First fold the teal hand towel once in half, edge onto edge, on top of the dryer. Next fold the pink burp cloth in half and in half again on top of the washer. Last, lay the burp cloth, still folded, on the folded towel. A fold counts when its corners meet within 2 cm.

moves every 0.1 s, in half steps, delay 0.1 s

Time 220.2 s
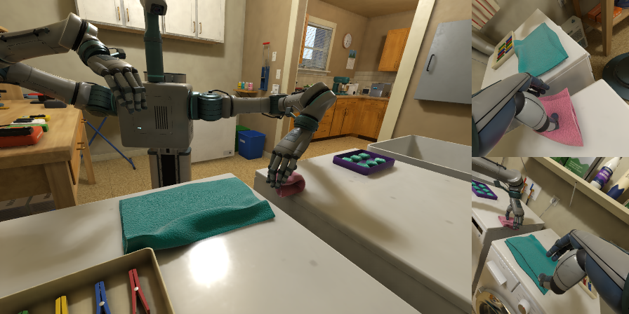C520 R441521383528596494578474443037t515522622i521573623m504573623r487574620l472575608e324500416 L541562387511599510577485562060t512470620i521396619m504395623r488394619l472398598e549525478

L501470489493506506500
L504476474492508510500
L506488466493510512500
L506500466494512510500
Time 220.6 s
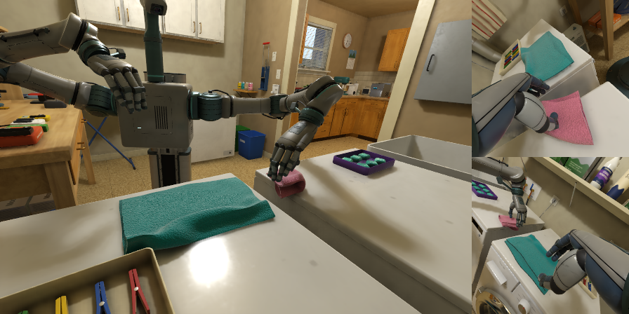C520 R441521383528596494578474443037t515522622i521573623m504573623r487574620l472575608e324500416 L541556384505600504581493559058t512469619i521396619m504395623r488394619l472398598e550526476

L504512474495510505500t500500501
L501524489499506502500
L501530498499504502500
L500528500t500501500
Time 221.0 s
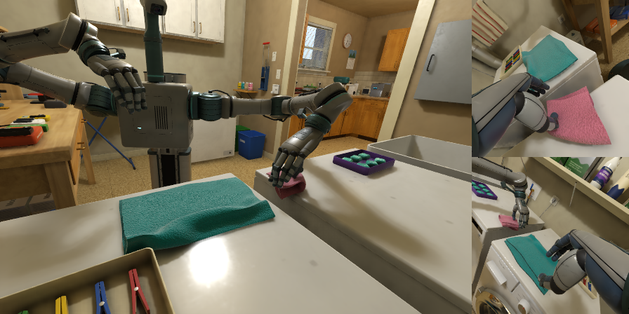C520 R441521383528596494578474443037t515522622i521573623m504573623r487574620l472575608e324500416 L542559379502600501584498554059t512469620i521396619m504395623r488394619l472398598e551527470

L500520500
hold
L500504500t500499500
hold
hold
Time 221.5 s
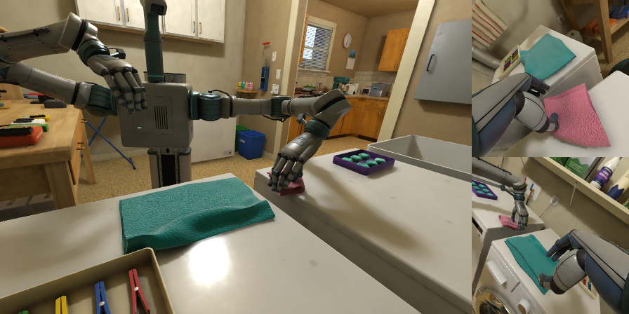C520 R441521383528596494578474443037t515522622i521573623m504573623r487574620l472575608e324500416 L542563379501600501585499553060t512470620i521396619m504395623r488394619l472398598e551527471

L509504502500496500500
L520504507502488500500
L529504509502484500500
L533504510500482500500
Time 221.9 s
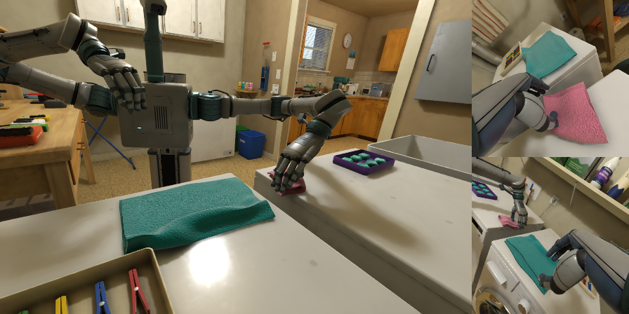C520 R441521383528596494578474443037t515522622i521573623m504573623r487574620l472575608e324500416 L544563380502600501583498556056t512467619i521396619m504395623r488394619l472398598e550527472

L534504512500480500500
L534502512500480500500
L525496508500488500500
L514486505
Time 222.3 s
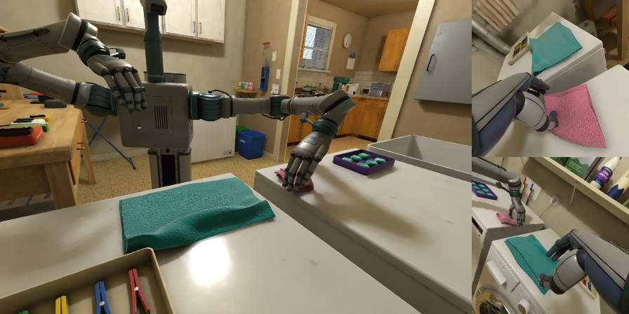C520 R441521383528596494578474443037t515522622i521573623m504573623r487574620l472575608e324500416 L551563382501600501574498568055t512466619i521396619m504395623r488394619l472398598e550526476

L502474508501506498500
L495462514503514497500
L485462522503520497500
L480472534503522497500t500501500
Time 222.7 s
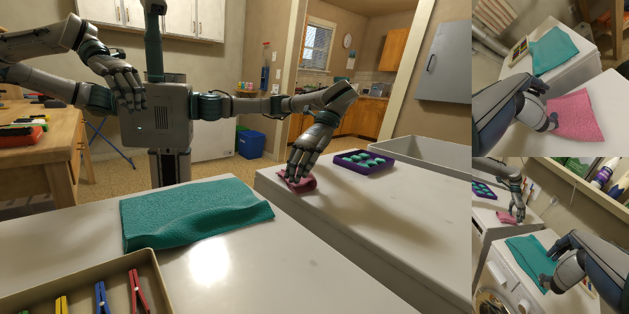C520 R441521383528596494578474443037t515522622i521573623m504573623r487574620l472575608e324500416 L552558384503600502576497564058t512468620i521396619m504395623r488394619l472398598e550526476

L483482531501516498500
hold
hold
hold
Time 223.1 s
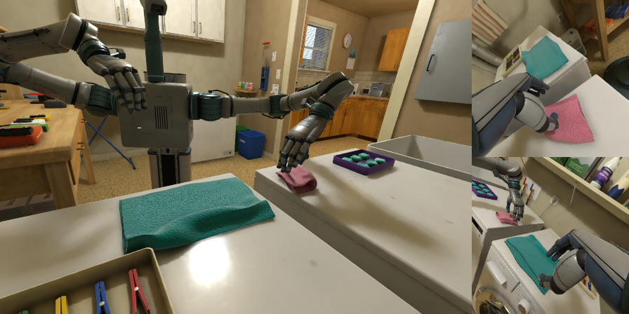C520 R441521383528596494578474443037t515522622i521573623m504573623r487574620l472575608e324500416 L548553390505600503583495555059t512469620i521396619m504395623r488394619l472398598e550526478

L500502502502504500500
L505504513502516501500
L512508522500528502500
L511514520500532502500
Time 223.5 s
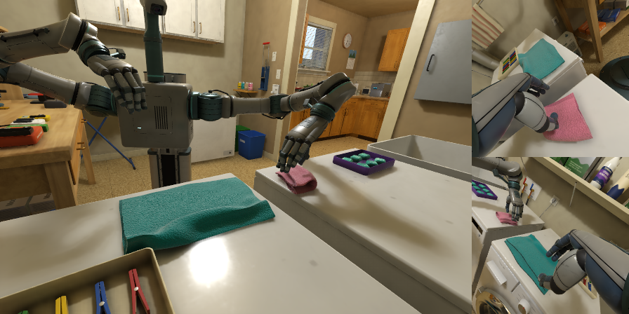C520 R441521383528596494578474443037t515522622i521573623m504573623r487574620l472575608e324500416 L549554391504600503586494551059t512469620i521396619m504395623r488394619l472398598e550526477

L506520517500532500500
L501526512501528498500
L498528507501522498500
L494524501501512498500
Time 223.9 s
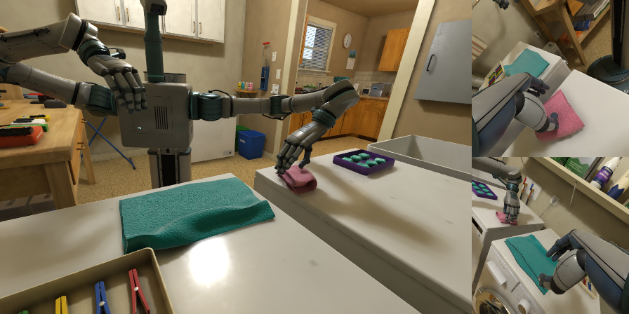C520 R441521383528596494578474443037t515522622i521573623m504573623r487574620l472575608e324500416 L550559394506600502596494528059t512469620i521396619m504395623r488394619l472398598e550526476

L494520500502506500500
L491516498
L491514496
L493508498
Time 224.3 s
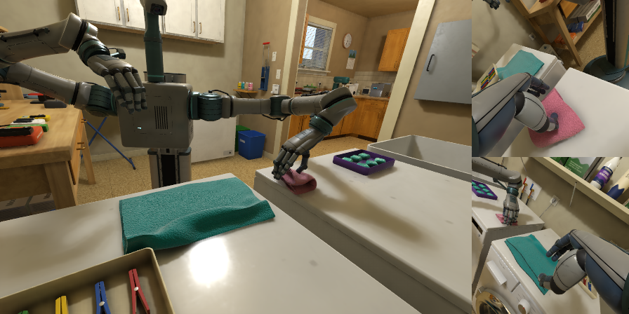C520 R441521383528596494578474443037t515522622i521573623m504573623r487574620l472575608e324500416 L549563394506600503597493524059t512469620i521396619m504395623r488394619l472398598e550527475

L498502499
hold
hold
L487502491500492494500
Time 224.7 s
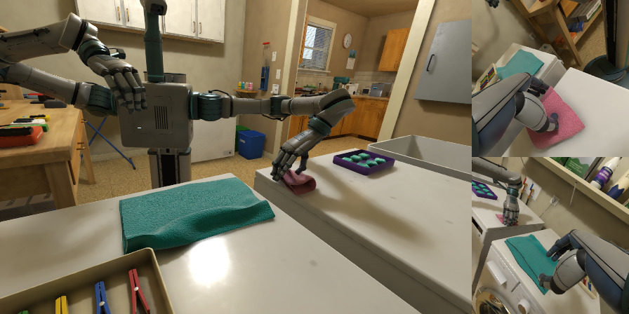C520 R441521383528596494578474443037t515522622i521573623m504573623r487574620l472575608e324500416 L548563394506600503597493524059t512470620i521396619m504395623r488394619l472398598e550527475

L477504483503482487500
L472504480504478484500
L472504480504478484500
L472504480502478485500
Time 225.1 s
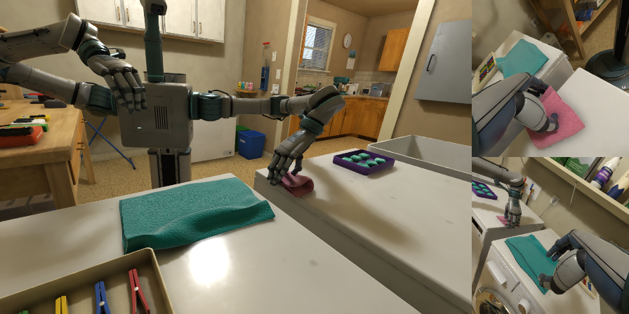C520 R441521383528596494578474443037t515522622i521573623m504573623r487574620l472575608e324500416 L544564391515599507592484536059t512470620i521396619m504395623r488394619l472398598e550527475

L475504482503478487500
L483504488502486493500
L495502495500496498500
hold
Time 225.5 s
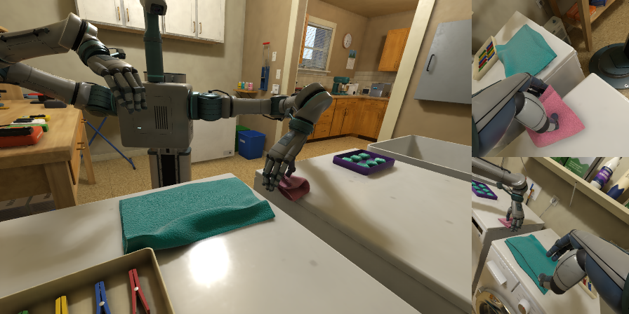C520 R441521383528596494578474443037t515522622i521573623m504573623r487574620l472575608e324500416 L540564387521597512585476546060t512470620i521396619m504395623r488394619l472398598e550527473

hold
hold
L500502500
L500502500503500495500
L498504499509500485500
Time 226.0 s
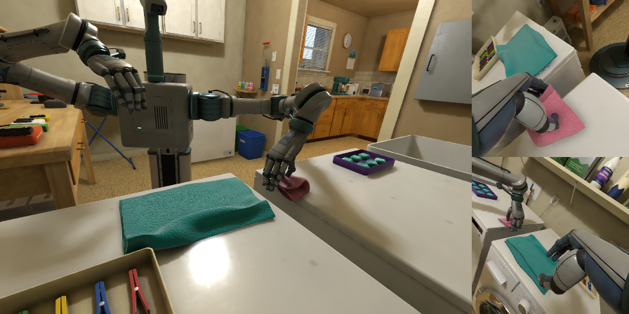C520 R441521383528596494578474443037t515522622i521573623m504573623r487574620l472575608e324500416 L540564387521597511585476547060t512470620i521396619m504395623r488394619l472398598e550527474

L493506496511500479500
L493506496513500476500
L493506496515498476500
L495506495513498476500
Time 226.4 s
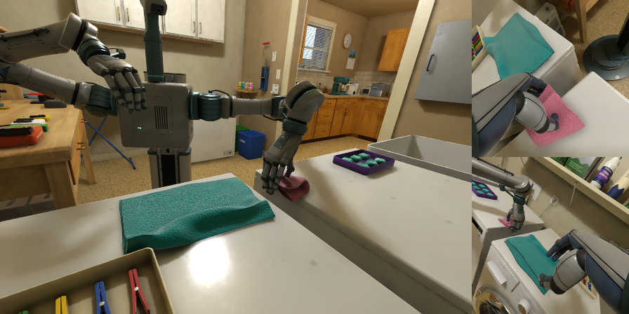C520 R441521383528596494578474443037t515522622i521573623m504573623r487574620l472575608e324500416 L539565387534592519581461544060t512470620i521396619m504395623r488394619l472398598e551527469

L495506495513500476500
L493506496513500476500
L493508496513500476500
L495508497513500476500
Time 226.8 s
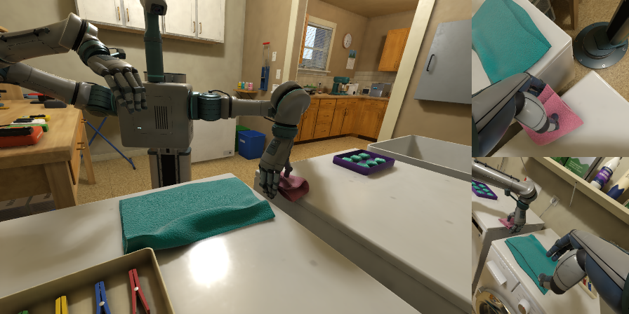C520 R441521383528596494578474443037t515522622i521573623m504573623r487574620l472575608e324500416 L539566387548583527573445541060t512471620i521396619m504395623r488394619l472398598e551528461

L495506497511500479500
hold
hold
hold
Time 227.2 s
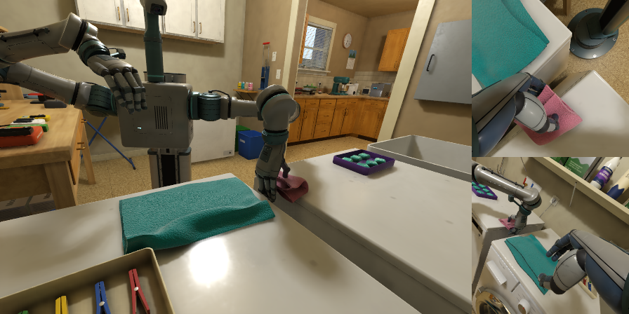C520 R441521383528596494578474443037t515522622i521573623m504573623r487574620l472575608e324500416 L538567386561572534563430535061t512471620i521396619m504395623r488394619l472398598e550528455

hold
Li500505502m500506500r499499499l500503502
Li500517504m500517501r499502500l499509505
Li501517504m499518501r498517504l498510505
Li503511502m498511502l499510504
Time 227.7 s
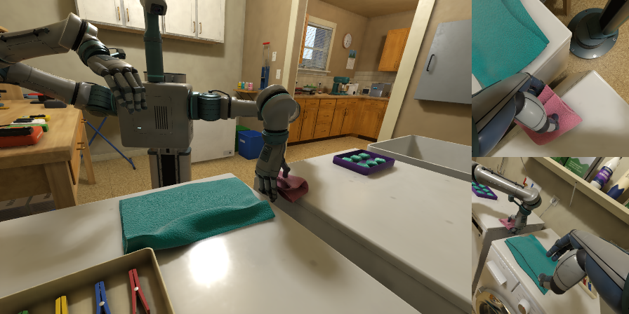C520 R441521383528596494578474443037t515522622i521573623m504573623r487574620l472575608e324500416 L538566386560572534563431536050t512471620i521406622m504406624r487395619l471404601e550528455

Li502517501m500517498r500517503l501509503
Li501517500m500517498r501513501l502508502
Li499517499m501517497r501510500
Lt500499501i499517498m501513498r500508499l501505502
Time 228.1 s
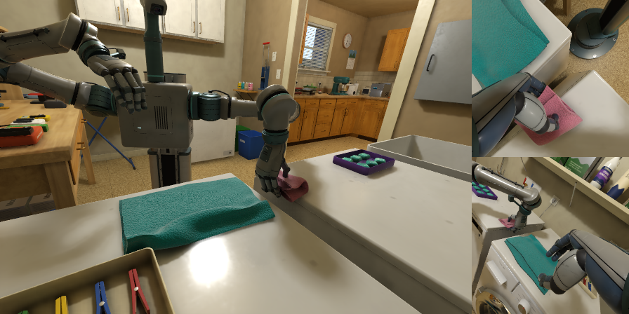C520 R441521383528596494578474443037t515522622i521573623m504573623r487574620l472575608e324500416 L538567386560572534563431536033t512471620i523423623m503423623r486415623l471414605e550528455

Lt500500501i498516497m501512498r500506499l501505501
Li499514497m501512497r500506499l501503501
Li498516495m500512497r501506498l500499500
Lt500498500i499516494m500512496r501505498l500499500
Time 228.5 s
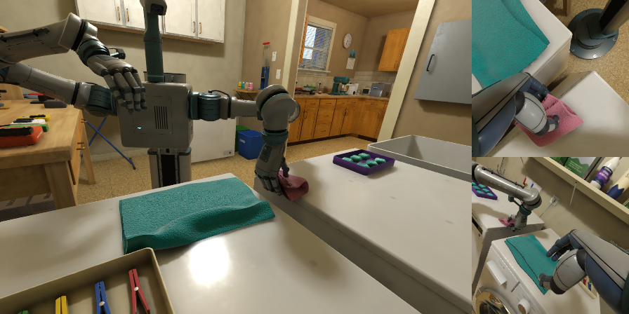C520 R441521383528596494578474443037t515522622i521573623m504573623r487574620l472575608e324500416 L537566386560572534563431536020t511474622i522440621m504440620r487425622l473420607e550528455

Li499515494m500512496r500505498l500499500
Li499515494m501513494r500504498
Li498515493m501510494r500503499
hold
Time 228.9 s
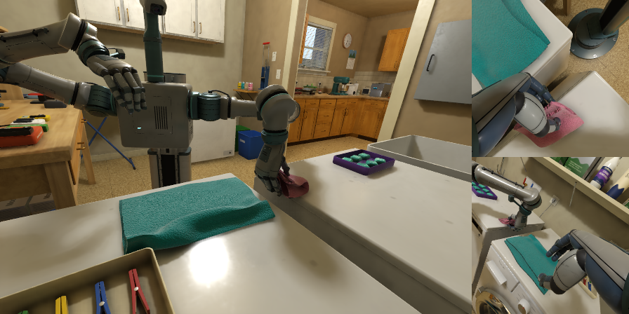C520 R441521383528596494578474443037t515522622i521573623m504573623r487574620l472575608e324500416 L538566386560572534563431536015t511479623i521450618m504449618r487431620l472418606e550528455

hold
hold
hold
L500492500502500500500
